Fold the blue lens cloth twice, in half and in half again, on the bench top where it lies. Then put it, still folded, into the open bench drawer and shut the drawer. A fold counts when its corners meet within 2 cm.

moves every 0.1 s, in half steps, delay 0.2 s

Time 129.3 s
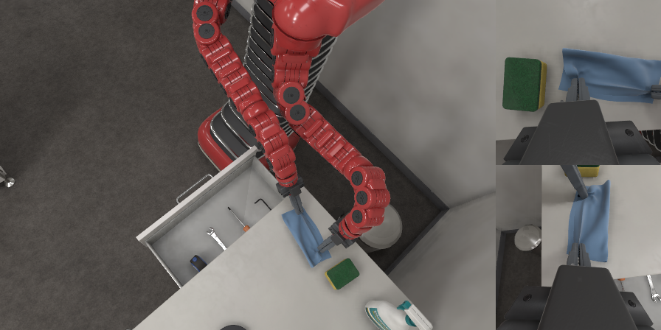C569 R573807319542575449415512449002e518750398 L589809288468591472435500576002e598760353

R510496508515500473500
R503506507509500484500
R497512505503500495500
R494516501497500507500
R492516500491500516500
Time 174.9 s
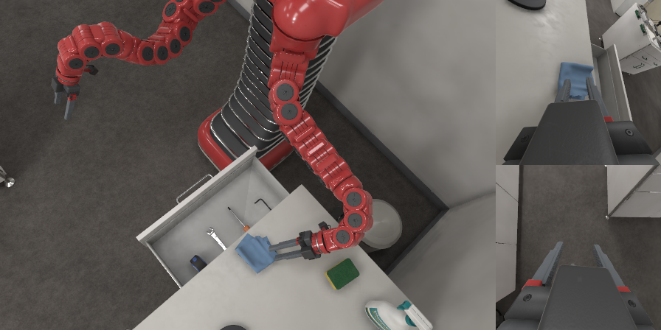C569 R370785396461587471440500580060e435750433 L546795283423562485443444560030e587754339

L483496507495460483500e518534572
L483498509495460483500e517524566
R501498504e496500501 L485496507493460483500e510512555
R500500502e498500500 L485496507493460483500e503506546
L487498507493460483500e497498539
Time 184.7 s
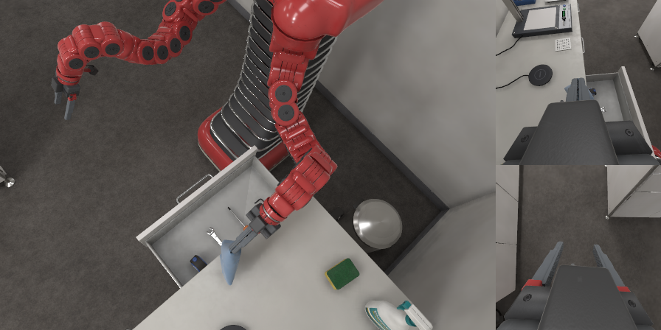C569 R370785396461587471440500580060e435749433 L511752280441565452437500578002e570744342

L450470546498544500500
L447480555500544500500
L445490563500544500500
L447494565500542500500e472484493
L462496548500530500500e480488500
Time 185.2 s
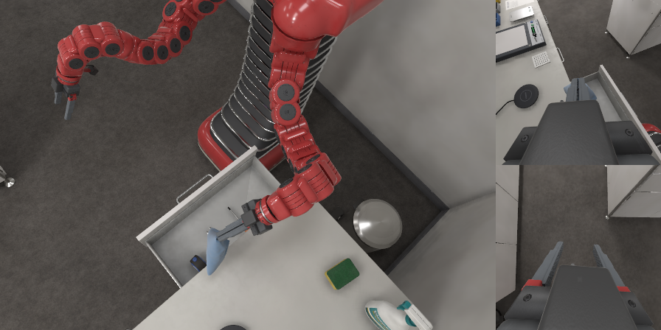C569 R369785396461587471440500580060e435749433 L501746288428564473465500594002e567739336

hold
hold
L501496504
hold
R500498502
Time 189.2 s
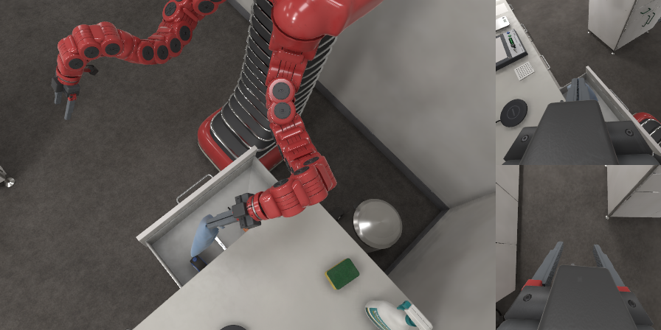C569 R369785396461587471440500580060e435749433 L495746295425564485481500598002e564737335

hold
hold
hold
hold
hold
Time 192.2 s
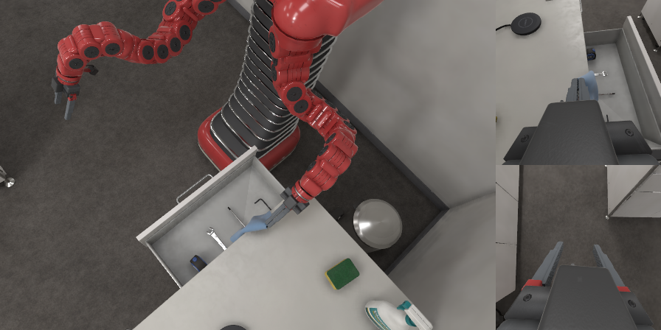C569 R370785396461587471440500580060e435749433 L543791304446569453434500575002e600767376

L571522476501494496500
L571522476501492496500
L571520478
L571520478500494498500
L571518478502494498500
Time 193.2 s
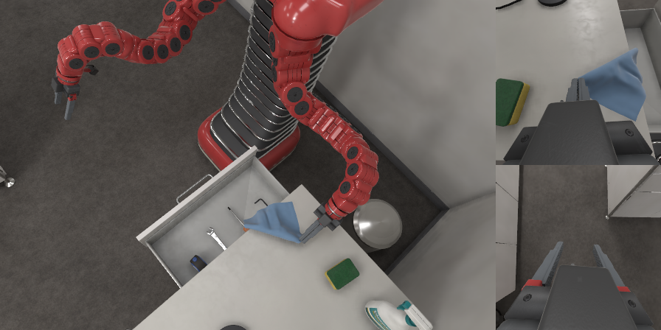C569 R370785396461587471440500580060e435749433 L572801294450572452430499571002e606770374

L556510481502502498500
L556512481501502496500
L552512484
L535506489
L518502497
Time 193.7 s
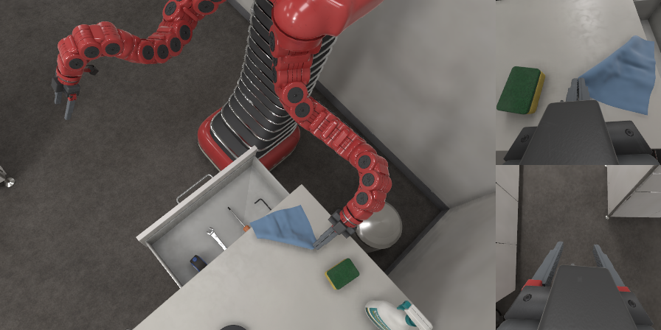C569 R370785396461587471440500580060e435749433 L584804289449572453432499573002e607769368

hold
L500498502500500500500
hold
hold
R533498467498492500468
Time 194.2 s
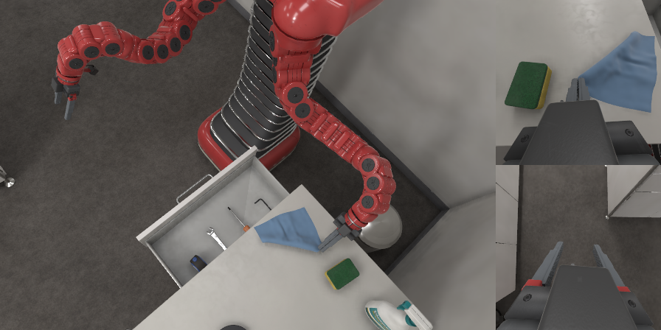C569 R370785396461587471440500580060e435749433 L588805288450573453432500573002e608767366

R565498433496484501500
R592496403496476501500
R597496398496474501500
R597496398496474501500e553504455
R597496398496474501500e551504458
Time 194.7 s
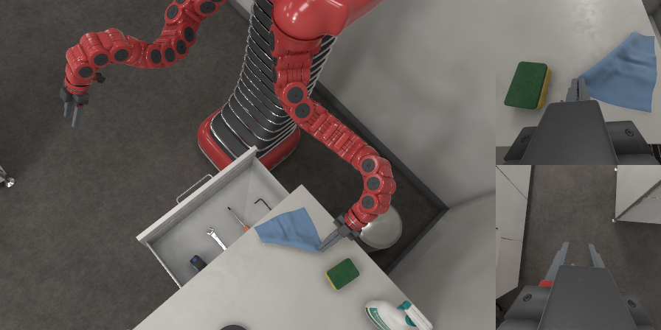C569 R380785384464587466433501574030e441749429 L588805288450573453432500573002e608767366

R595496401496474501500e546502461
R600496402496474501500e544500463
R603496407496474501500e544502463
R605496411496476501500
R610496414496474501500
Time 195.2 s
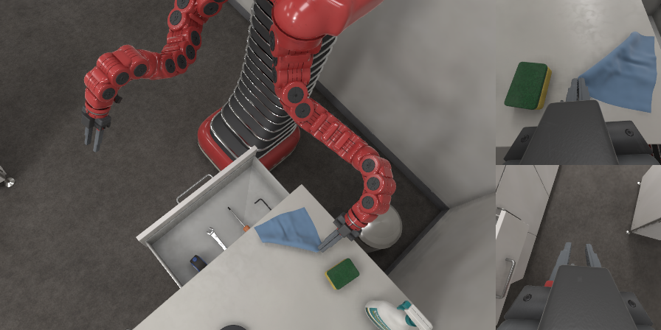C569 R400785362471586458420503560028e452749420 L588805288450573453432500573002e608767366

R613496418496474501500
R616498423496474501500e553506470
R618496427494474501500e551504470
R623496430494476501500
R626496434494476501500
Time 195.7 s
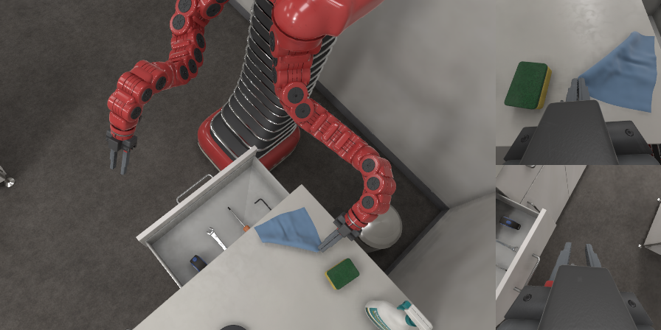C569 R424785343479585451410503544028e463749413 L588805288450573453432500573002e608767366

R627496441496476501500e557500477
R628494445496474501500e555500477 L501496504
R631496451496474501500
R634496452496476501500
R635500458496476501500
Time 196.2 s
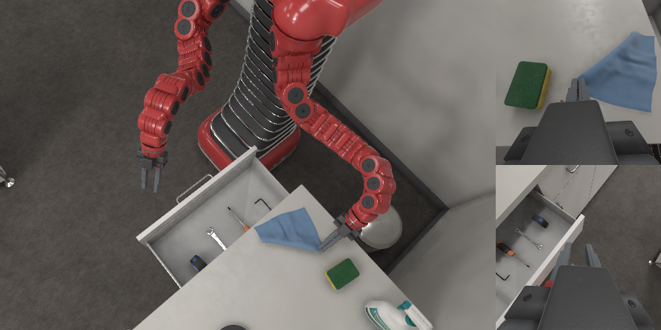C569 R451785328488583446404503527028e475749407 L588805288450573453432500573002e608768366

R635498462494476501500e560504483
R635500469494474499500
R638504474496474499500
R638506478496476501500
R641508484496476501500e560502493
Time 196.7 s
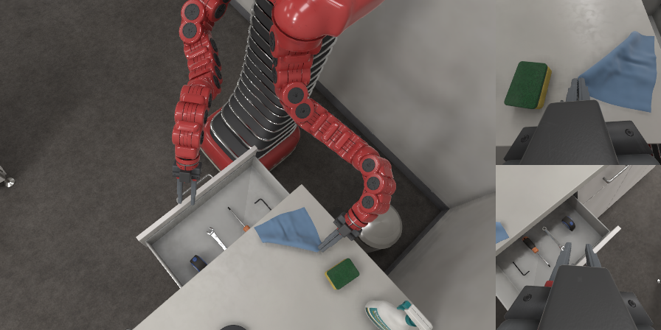C569 R480785319497582442400503509028e488749404 L588805288450573453432500573002e608768366

R641510490496476501500e566510496
R639512494496476501500
R640516500496476501500
R639516504496478501500
R638518509496478499500
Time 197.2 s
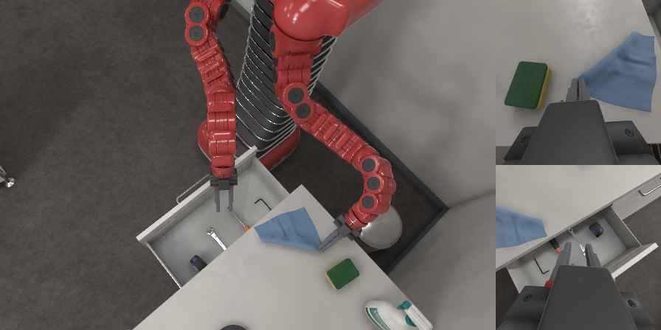C569 R513788315508580441401502489028e503750402 L588805288450573453432500573002e608768366

R639518513496478499500
R637518515496478499500
R639518516494476501500
R637518517494476501500
R637520517496476501500
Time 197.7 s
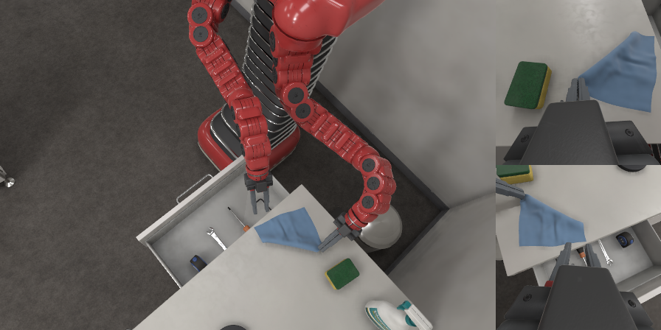C569 R539793316517579441403502475028e512750403 L588805288450573453432500573002e608768366

R637520515496478499500
R629518514496480499500
R590512512498486498500
R546502508
R509498504
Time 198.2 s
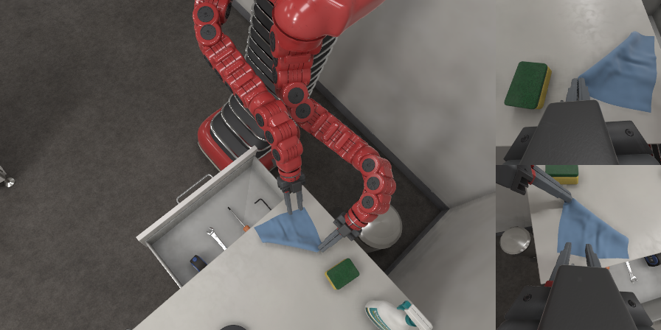C569 R569798318526578443409500459028e523746400 L588805288450573453432500573002e608768366

L498496502
hold
hold
R503516504
R505534505498502500500
R505546505498504500500
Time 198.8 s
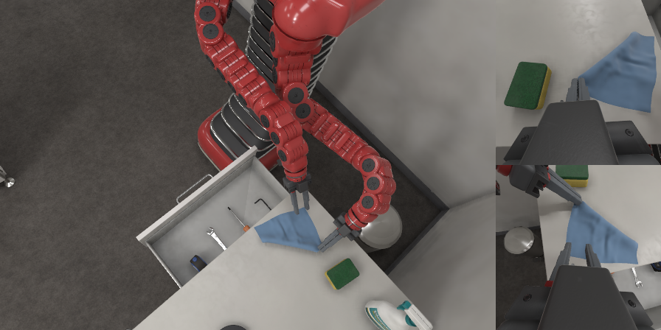C569 R572798318527578443410500457028e526745400 L588805288450573453432500573002e608768366

R505542505
R501532504
R501522504500502500500
R500514502
R500510502
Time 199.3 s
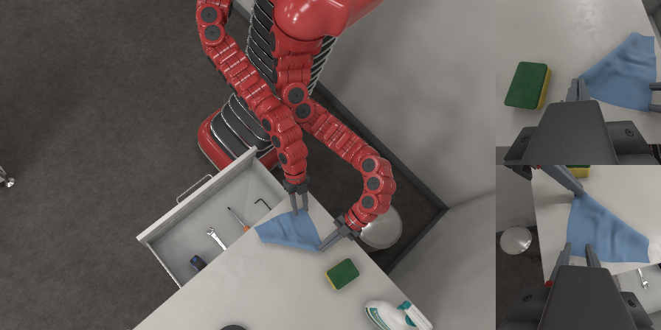C569 R573806319526578442409500459028e527750400 L588805288450573453432500573002e608768366

R498506502
hold
hold
hold
hold
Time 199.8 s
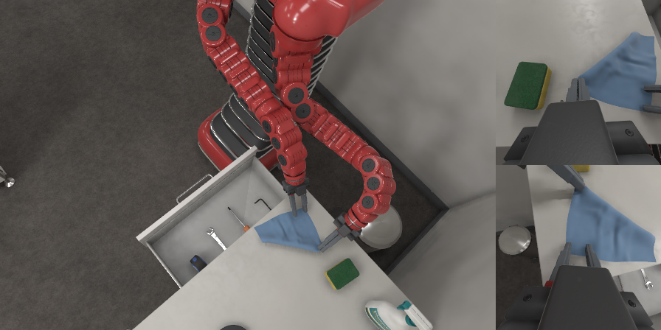C569 R573809319526578442409500459028e528751400 L588805288450573453432500573002e608767366

R498498502500500500497
R496498501500500500508
hold
R494498499500500500497
hold
R494498501
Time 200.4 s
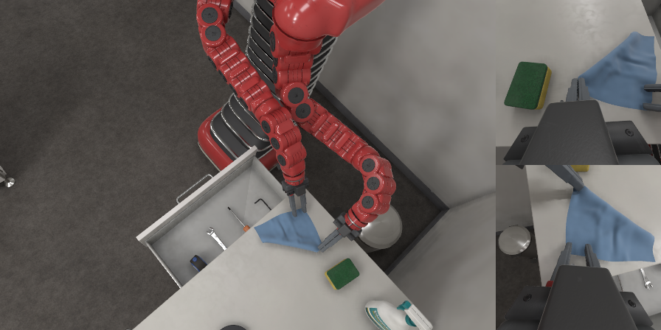C569 R572809319526578442409500459026e527751400 L588805288450573453432500573002e608768366

R496498501
R494498501500500500497
R494498501
R496498501500500500497
R496498501
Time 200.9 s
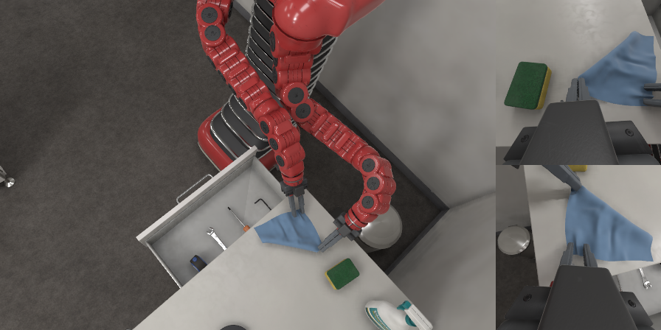C569 R571809318526578442409500460019e527751400 L588805288450573453432500573002e608768366

R496496501500500500497
R494496501
R494494501500500500497
hold
R498496502498500500497
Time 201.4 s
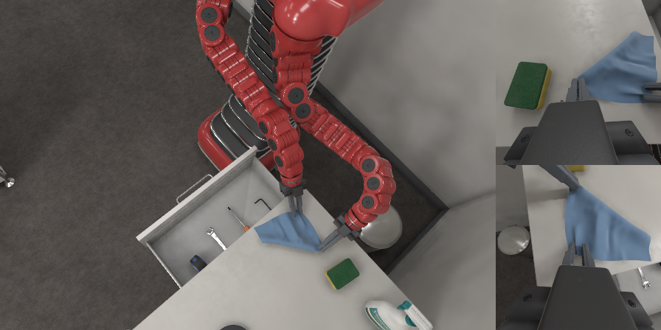C569 R570809318526578443409500460010e526751399 L588805288450573453432500573002e608768366

hold
R501498504500500500497
R498496502500500500500
hold
hold
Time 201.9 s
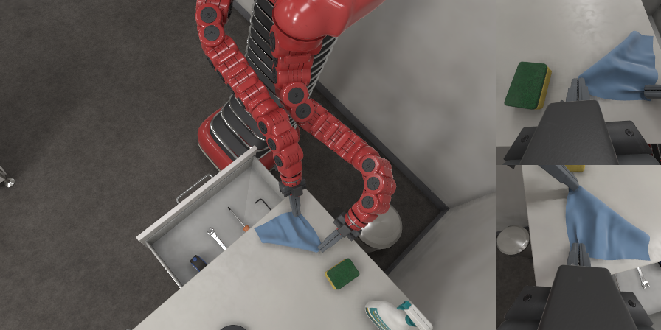C569 R570809318526578442409500459002e526751399 L588805288450573453432500573002e608767366

hold
R501482504 L499488506
R501466504 L500476508
R499442504502494502500 L500454512495500495500
R497428505505488503500 L503434514490500492500
R495416507505482503500 L505418513485500486500
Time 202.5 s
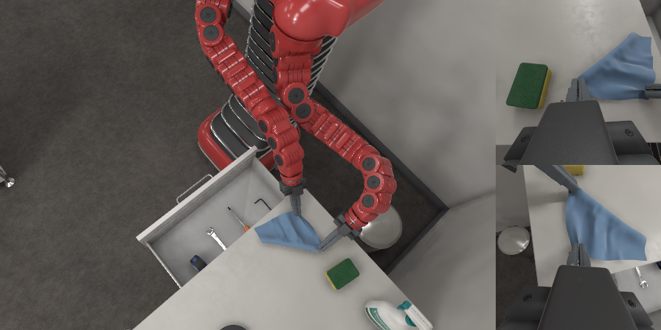C569 R570806318526577442409500459002e525750400 L588803289450573453432500573002e608767366

R496412509507480503500 L505410515483500485500e517458527
R498406509507480503500 L510410519483500485500e518452531
R503410514507482505500 L510408522483500485500
R510408519507486505500 L519410525485500485500
R515410524507488505500 L524410530485500485500e530462527
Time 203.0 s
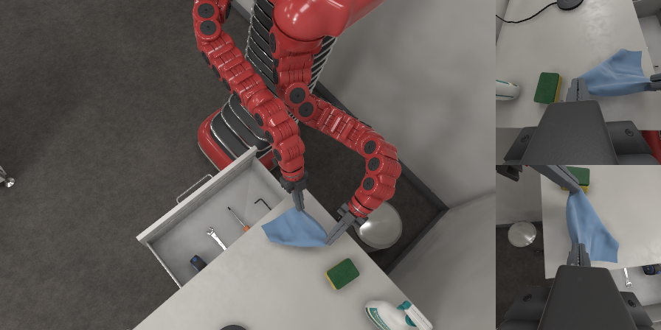C569 R569788318531580449414500449002e521738397 L589786291459573445432515572002e611759372

R524416530507490505500 L533416536485498485500e534468530
R531424537507490505500 L543424545485498485500e536468542
R543438545 L552438551488498488500
R548456552 L559454556493500493500
R553474553 L562470558
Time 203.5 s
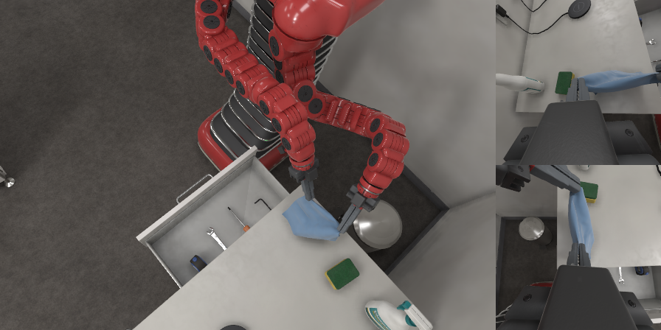C569 R573770323532583455419500442002e523724395 L595769298468571437434531568002e617751380

R557484554 L564482559
R555494555 L564492559
R557498556 L562498560
R555500557 L562500560
R555500555502498500500 L559500556
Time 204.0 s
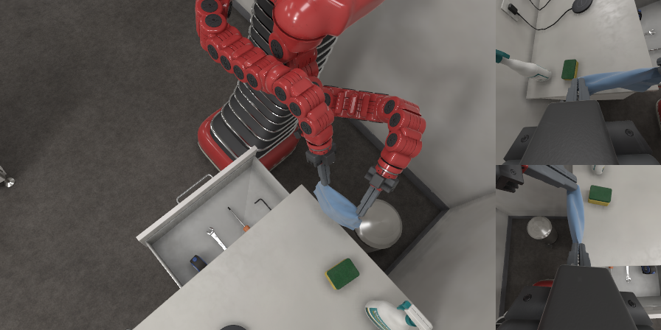C569 R585766334532584455419500441002e530721400 L609764310470570435434534567002e625747392

R538500538 L542498541
hold
L505496507
R498498502
hold
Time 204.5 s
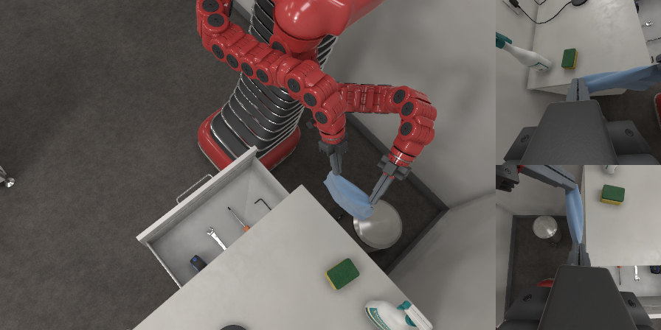C569 R594766342532584456420500441002e536721405 L618765319469570435434534567002e630747400

hold
hold
hold
R500498502498500500500
hold
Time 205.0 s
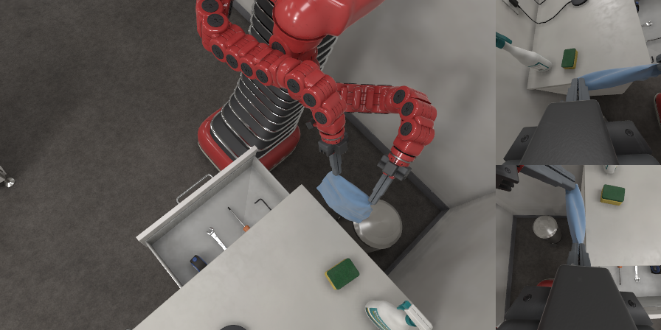C569 R594766342533584456420500441002e536721405 L618765318469570435434534567002e630747400

hold
hold
hold
hold
hold
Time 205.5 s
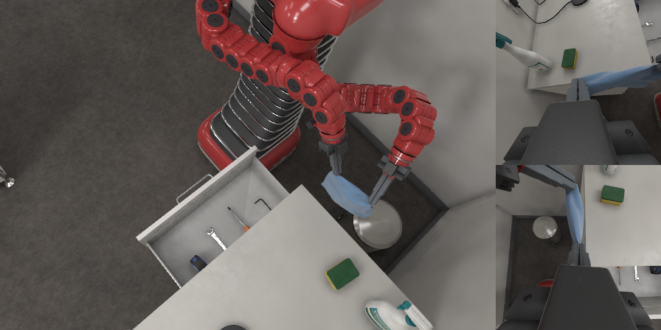C569 R594766342533584456420500441002e536721405 L618765318470570435434534567002e630747400

R499496504
hold
hold
hold
hold
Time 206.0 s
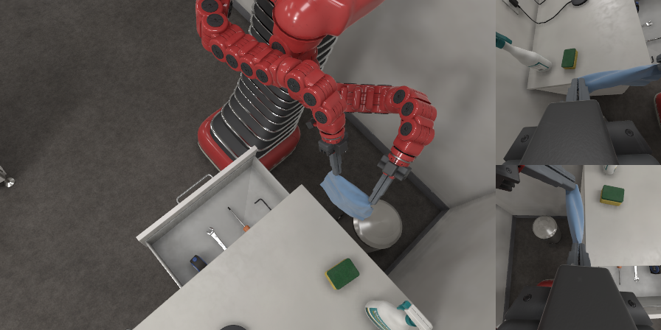C569 R594766342532584456420500441002e536721405 L618765318470570435434534567002e630747400

hold
hold
hold
hold
hold
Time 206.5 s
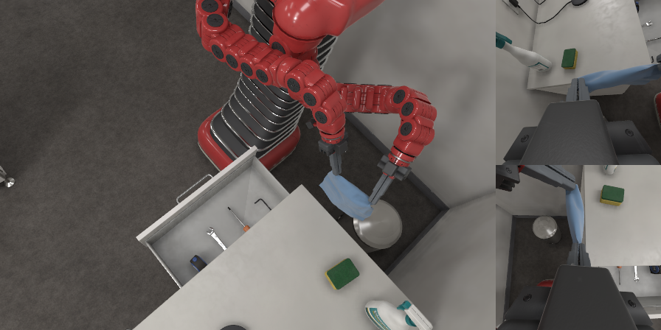C569 R594766342532584456420500441002e536721405 L618765318470570435434534567002e630747400

hold
hold
hold
R498524500 L498522502
R496548499 L496546499
R493570497 L493568497
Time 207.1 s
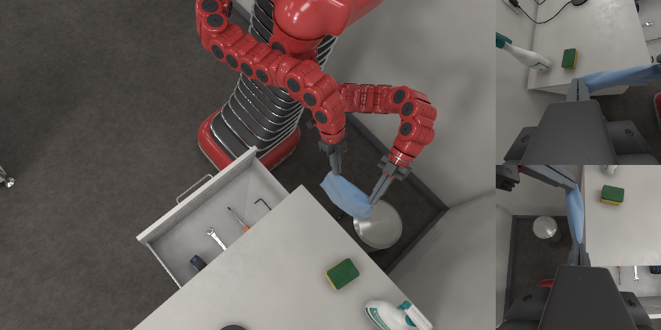C569 R594766342532584456420500441002e536721405 L618765318470570435434534567002e630747400

R491570496 L491570494
R486562488 L481564487
R476554482 L474556480
R467542474498498498500 L464542472
R462530469498496498500 L459528467
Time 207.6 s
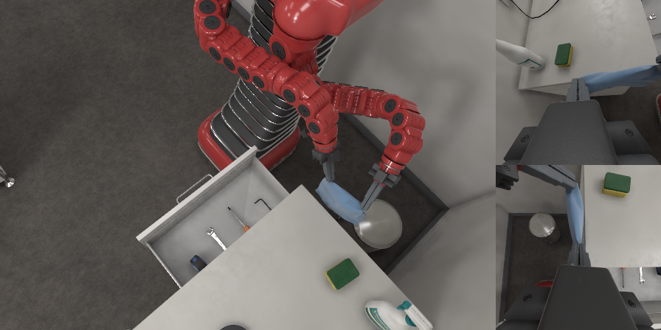C569 R592780340532584456420500441002e534728405 L616778316469570435434534568002e627756401

R457518465497496496500 L455518464
R456510463 L452512462
R456508463497498496500 L454508460
R458506463496496499500 L454504460e479502465
R456506463496498499500 L454504460e477500464
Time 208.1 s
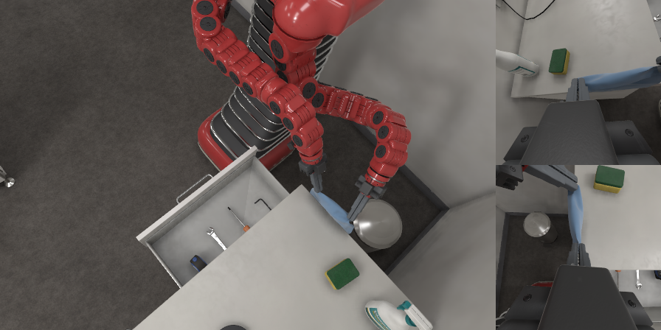C569 R583786332534583456421500439002e528732401 L607785309469570435435534568002e622761396

R456504463495498497500 L454504462502500502500e478500459
R455502464495500495500 L456504463505502505500
R454502462493500495500 L459502465505502507500
R454500462491500494500 L459500465508502509500
R458502463491498494500 L457500467509502506500
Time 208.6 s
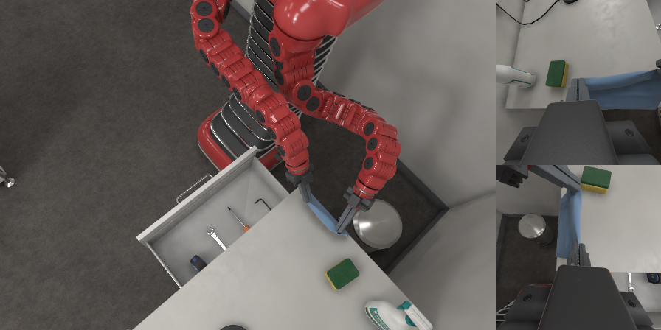C569 R573788324537581454422500438002e521735398 L597786300468570437434531569002e617761388

R456500463491500494500 L460500469510502508500
R456500463491500494500 L459500467510502508500
R456500463493500493500 L461498467508502509500
R457502465493500493500 L459496465507502507500
R457502465493500493500 L459498467507502507500
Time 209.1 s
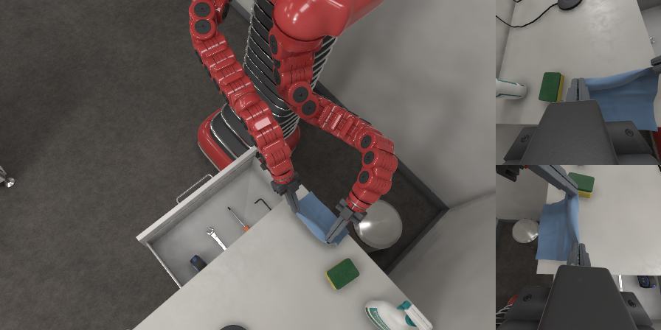C569 R564788315540576449422500438002e513739395 L588787292462572443434522572002e612761376

R457500465491500494500 L459500467510502508500
R456498463491500494500 L459500467510502508500
R457498465491500494500 L462498469508502509500
R471498477 L474496479505502505500
R484498489
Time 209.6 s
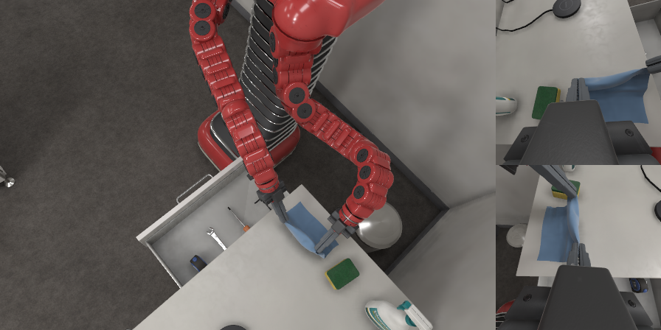C569 R555789307544571445422500438002e506742392 L579787284456574449434513574002e606760364

hold
L501496504
hold
hold
hold
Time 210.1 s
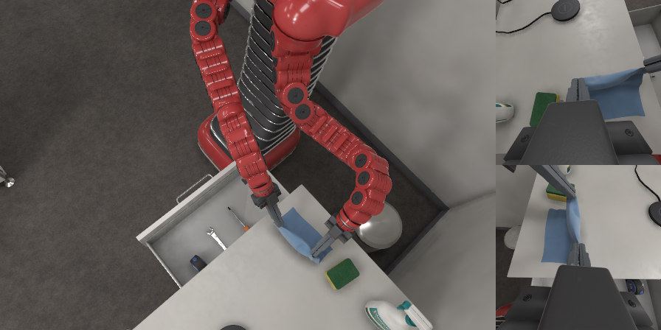C569 R552789305545569443422500438002e504742391 L577787282455574450435511575002e604759360

hold
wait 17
R514506512508500490500 L512506508490496490500
R528514519519500480500 L525516512482492479500
R539520525525500473500 L534524518474488472500
R541518525525500473500 L534524518472490473500e509532580
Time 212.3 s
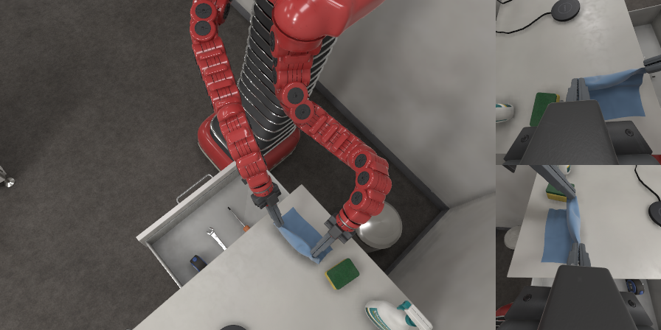C569 R553790305547569445422503438002e504743390 L577788282458574448434515574002e604761364

R539520525524500475500 L534526520473492475500e509532580
R538522527520500478500 L530528521475498474500e505536568
R537522526517500481500 L532528520477500478500e503542558
R537524526513502481500 L532528520480502479500e502542555
R535524526513502483500 L534524518480500481500e502536553
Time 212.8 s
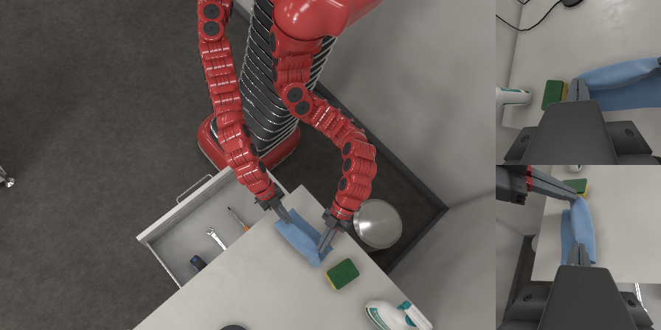C569 R560795309559568456424527440002e505743387 L584793285475570433435539565002e605766377

R533524526512502486500 L530526519482502481500e498536545
R522516520508502490500 L519516515487500486500e496528533
hold
R501500506502500498500 L503500506498500498500
R499498504
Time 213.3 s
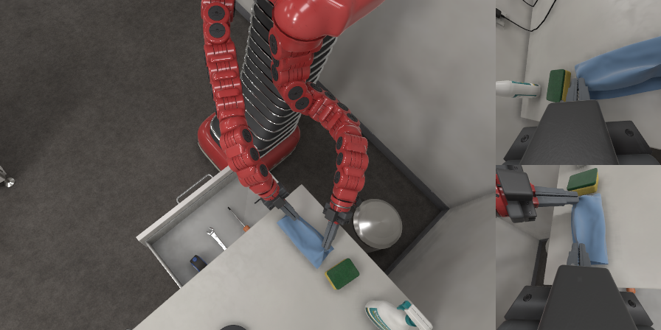C569 R568800313566564462428541444002e508747387 L590799289484563424442556559002e606774387

hold
hold
hold
R503506507 L505508505500502502500
R506514509 L512520508503504506500
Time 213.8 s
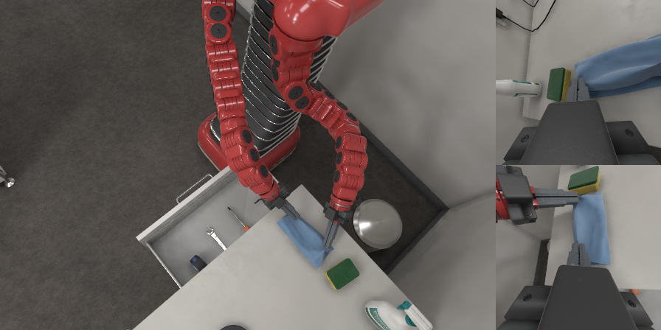C569 R568801313567564462428542445002e508747387 L591800289484563424443557559002e606774388

R507524513497500505500 L515528514506504511500
R503524516494498509500 L509528517511504516500
R495522517489498516500 L500524520519506523500
R491514518486496521500e498504521 L492522522526506528500
R488508514482496526500 L491514518530506531500
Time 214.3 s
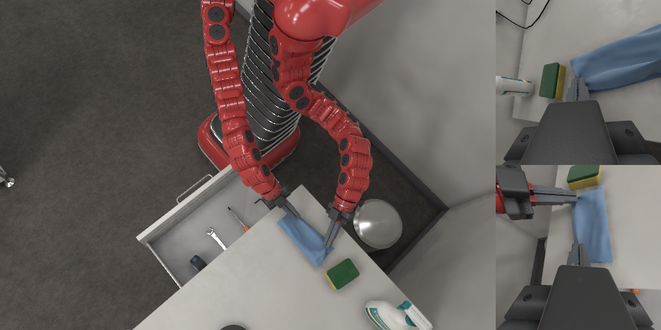C569 R569806316564566461427537443002e509751389 L593805291476565428440548564002e607777388

R490506514483494528500 L491510516534504530500
R492504512483494530500 L492508514534504530500
R494504509483496530500 L494504511533502526500
R496502509488498521500 L493500507524502518500
hold
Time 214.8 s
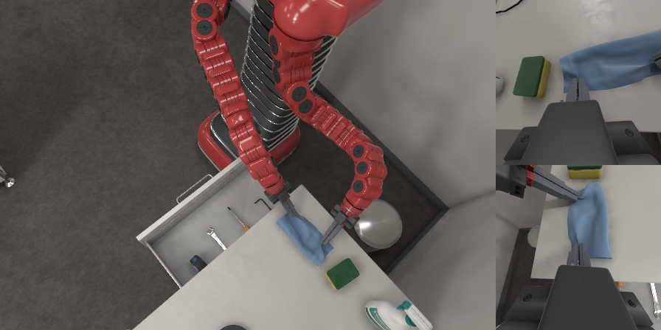C569 R567808317553572455424517437002e509747392 L591808294459572444435521573002e609776380

R497498505499500504500
hold
hold
L501498504500500502500
hold
